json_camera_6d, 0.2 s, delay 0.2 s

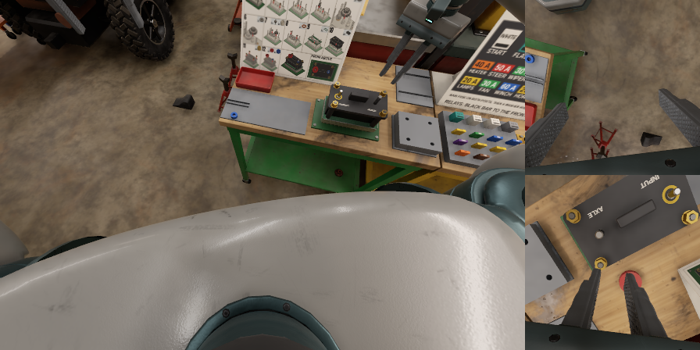R 402 -314 550, -1 37 93, -63 -72 28, 33. L -369 -364 419, 0 36 93, -98 16 -6, 128. Head -10 69. Camera 555, 0 -36 -93
{"right": {"position": [0.402, -0.314, 0.550], "rotation": [-0.773, 0.587, -0.240, -0.634, -0.720, 0.283], "gripper": 0.033}, "left": {"position": [-0.369, -0.364, 0.419], "rotation": [0.175, 0.919, -0.354, -0.985, 0.163, -0.065], "gripper": 0.128}, "head": [-0.176, 1.201]}

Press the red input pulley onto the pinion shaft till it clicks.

{"right": {"position": [0.410, -0.367, 0.612], "rotation": [-0.773, 0.591, -0.230, -0.634, -0.721, 0.278], "gripper": 0.033}, "left": {"position": [-0.369, -0.364, 0.419], "rotation": [0.175, 0.919, -0.353, -0.985, 0.163, -0.063], "gripper": 0.128}, "head": [-0.176, 1.201]}
